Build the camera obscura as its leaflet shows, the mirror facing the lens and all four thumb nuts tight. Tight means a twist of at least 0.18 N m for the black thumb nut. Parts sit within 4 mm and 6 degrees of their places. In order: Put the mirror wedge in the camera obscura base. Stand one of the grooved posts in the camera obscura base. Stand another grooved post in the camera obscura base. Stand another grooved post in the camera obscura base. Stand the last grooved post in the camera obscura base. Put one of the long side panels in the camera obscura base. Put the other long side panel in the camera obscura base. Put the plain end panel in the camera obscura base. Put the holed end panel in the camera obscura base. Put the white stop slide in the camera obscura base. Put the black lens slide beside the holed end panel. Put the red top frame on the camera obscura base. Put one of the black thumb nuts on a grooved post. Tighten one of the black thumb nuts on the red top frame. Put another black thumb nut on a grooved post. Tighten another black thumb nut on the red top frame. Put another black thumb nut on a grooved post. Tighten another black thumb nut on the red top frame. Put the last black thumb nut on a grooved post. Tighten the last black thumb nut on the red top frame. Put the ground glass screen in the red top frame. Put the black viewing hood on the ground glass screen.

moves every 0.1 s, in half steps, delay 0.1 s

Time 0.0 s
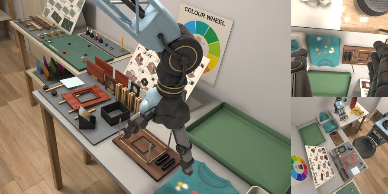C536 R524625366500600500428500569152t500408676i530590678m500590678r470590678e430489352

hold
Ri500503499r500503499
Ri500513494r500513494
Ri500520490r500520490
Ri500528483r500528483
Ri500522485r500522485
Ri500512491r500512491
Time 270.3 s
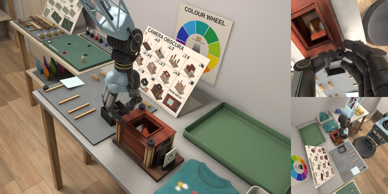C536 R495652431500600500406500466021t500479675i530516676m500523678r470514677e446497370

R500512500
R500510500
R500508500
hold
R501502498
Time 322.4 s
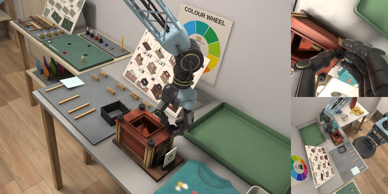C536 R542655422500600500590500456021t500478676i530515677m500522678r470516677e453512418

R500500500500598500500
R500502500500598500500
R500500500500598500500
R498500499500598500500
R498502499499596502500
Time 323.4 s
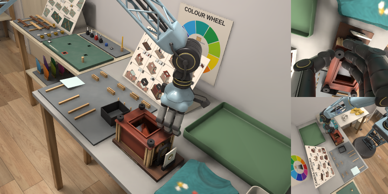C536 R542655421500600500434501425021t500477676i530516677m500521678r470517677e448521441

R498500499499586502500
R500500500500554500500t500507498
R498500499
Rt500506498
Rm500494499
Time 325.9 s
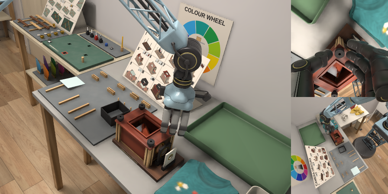C536 R542655421500600500504500400032t500471676i530526678m500527678r470526678e451515429

R501498498502404501500
R501500498500404500500
R500500500500404500500
R500500500502404501500
R500500500502404501500
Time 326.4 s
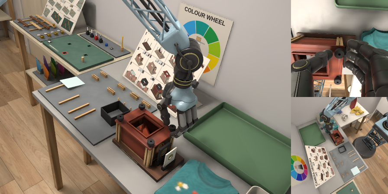C536 R542655422500600499576500435032t500471676i530526678m500527678r470526678e453512419

R500500500500404500500
R497498501500404500500
R498498499502402501500
R501500498502400501500
R502502501502400501500
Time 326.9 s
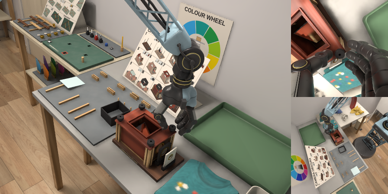C536 R542655421500600500595500531032t500471676i530526678m500527678r470526678e456510404

R499500502500400500500
R500500500500398500500
R501500498500400500500
R501500498502402501500
R498500499502404501500
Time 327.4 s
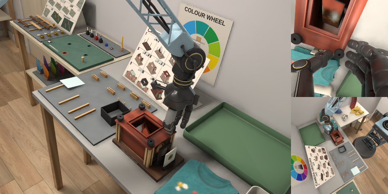C536 R542655421500600499530501595032t500471676i530526678m500527678r470526678e460510392

R498500499500404500500
R500500500500404500500
R500498500500404500500
R501498498502404501500
R500500500502404501500
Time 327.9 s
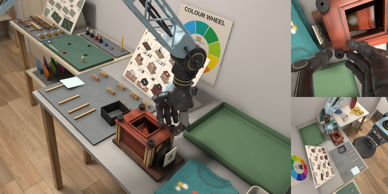C536 R542655421500600500442500582032t500471676i530526678m500527678r470526678e463512380

R500502500500404500500
R499500502500404500500
R499498502500404500500
R501500498501414498500
R498500499502448501500
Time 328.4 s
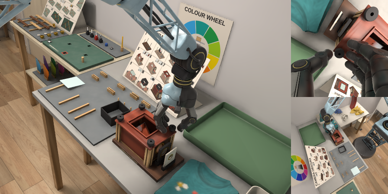C536 R542655421500600500401500513032t500471676i530526678m500527678r470526678e465516371

hold
hold
R500502500
R500502500t500503500i500496500m500496500r500497500
R500502500t500505500i500495500m500495500r500496500
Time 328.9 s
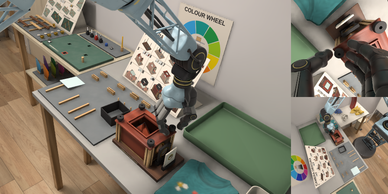C536 R542655421500600500400500490032t500471676i530526678m500527678r470526678e466517368

R500502500m500495500r500496500
R500502500500506500500t500504500i500496500m500496500r500496500
R500502500500540500500t500501500i500499500m500499500r500501500
R500502500500578500500t500504498i500499499m500498499r500499499
R499500502498594499500t500507497i500497499m500496498r500498499
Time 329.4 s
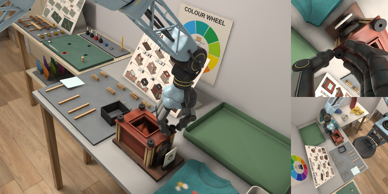C536 R542656421500600500400500503024t500475676i530521678m500522678r470522678e466517369

R499500502498596499500t500508497r500497499
R498500499500596500500i500497499m500495498r500496499
R498498499500596500500t500507498m500495499
R497498501500596500500r500498500
R497498501500598500500i500499500m500494499
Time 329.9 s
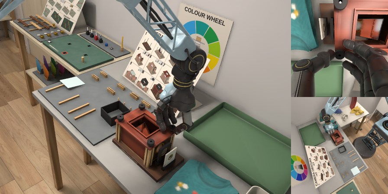C536 R542656421500600500440500580021t500478675i530518677m500522678r470519676e463513381

R497498501500600500500t500507498
R499500502497602501500t500506498i500499500r500499500
R499500502499602502500
R500500500500600500500t500506499i500498500m500495499r500499500
R502500501500600500500r500499500
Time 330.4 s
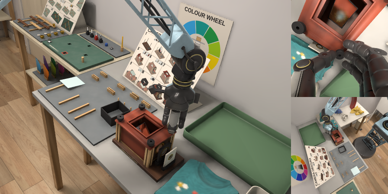C536 R541656421499600500531500595016t500481674i530516676m500520678r470517677e459510394

R502500501498600499500
R502502501498600499500t500505498
R503502499500600500500t500504499i500501501m500495499r500501501
R503502499500602500500t500502500i500502501m500496499
R501502498498602499500r500502501
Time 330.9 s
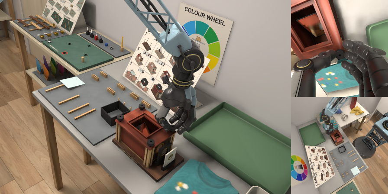C536 R541656422500600501598500521020t500479675i530516677m500522679r470517677e456510409

R501502498498600499500t500502499i500502500
R502504496500598500500t500502499m500496498r500502500
R502504496500598500500t500501499i500502500
R499502497499598502500t500503499m500496499
R499502497499596502500t500506498i500499500m500495499r500499500
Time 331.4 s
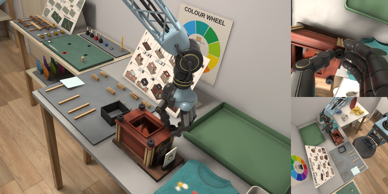C536 R542656422500600501574500433022t500477676i530518677m500522678r470519678e453513421

R499502497498596499500t500509497i500497499m500493498r500497499
R499502497498596499500t500510497i500496499m500492498r500496499
R498502499500596500500m500493498
R499502497499596502500t500509497i500499500
R498502499499596502500t500507498r500501500
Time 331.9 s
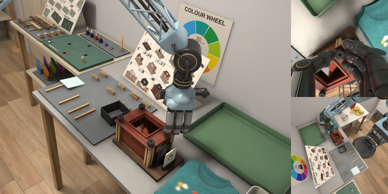C536 R542656422500600501502501400021t500478675i530515677m500522679r470516677e450516430

R498504499500594500500i500501500m500493498
R498502499500592500500t500505498m500494498
R496502498499592502500t500505499i500502501
R496504498497592501500
R498502499499574502500
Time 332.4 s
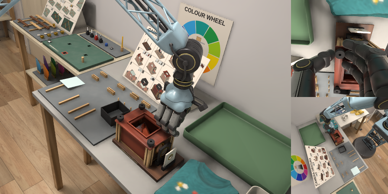C536 R542656421500600501418500443022t500478676i530516677m500522679r470517677e447523444

R497502501500538500500t500506498
Rt500505498m500495499
Rr500501501
hold
Rt500503499m500497499
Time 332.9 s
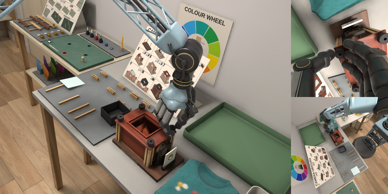C536 R542656421501600500406501466022t500478675i530517677m500522679r470518677e447525446

R499500497t500501500m500499500r500499499
R499500497499482502500t500499500m500501500r500500499
R498498499499444502500i500501500
R500498500500416500500t500499500i500502500m500501500r500502500
R500498500500408500500t500499500i500503500m500502500r500502500
R498500499500408500500t500495500i500505500m500505500r500505500
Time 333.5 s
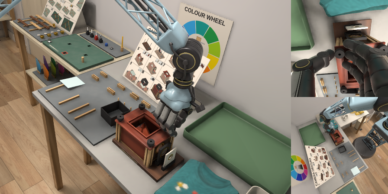C536 R542656421500600500430500428025t500476676i530518678m500524679r470519677e448521439

R500500500502408501500t500494500i500507501m500503500r500506501
R501500498502406501500t500496500i500506500m500502499r500506501
R501498498501404498500t500499500i500505500m500500499
R498498499501404498500
R497498501500404500500
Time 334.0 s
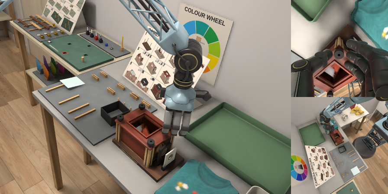C536 R542656421500600500503500400033t500471676i530525678m500527678r470525678e451516430

R500500500500404500500
R500500500500404500500
R500498500502404501500
R500498500502404501500r500501500
R498500499500402500500
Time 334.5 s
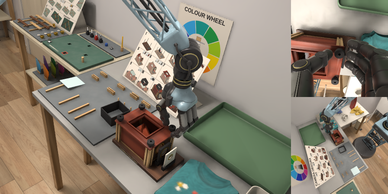C536 R542655421500600500586500449032t500471676i530527678m500527678r470526678e454511415

R498500499500400500500
R500500500500400500500
R502500501500400500500
R500500500502400501500
R500498500502400501500
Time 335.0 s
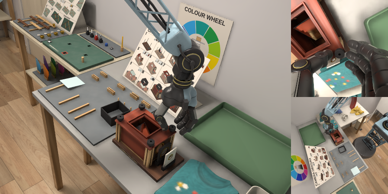C536 R542655421500600500591500541032t500471676i530527678m500527678r470527678e457510403

R501498498500400500500
R499500502500400500500
R499500502500400500500
R501500498500400500500
R500500500500400500500
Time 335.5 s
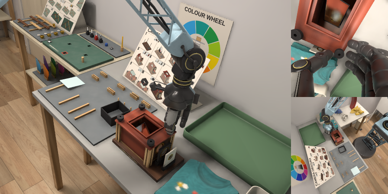C536 R542655421500600500520500598032t500471676i530527678m500527678r470527678e460510391

R500500500500402500500
R500500500502404501500
R500500500502404501500
R501500498500404500500
R500502500500404500500
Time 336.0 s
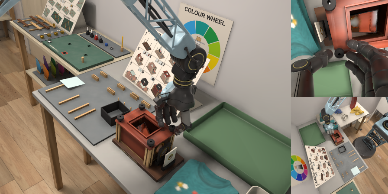C536 R542655421500600500433500575032t500471676i530527678m500527678r470527678e463513379

R500500500500404500500
R498500499500406500500
R498500499500406500500
R500502500500434500500
R500500500502472501500
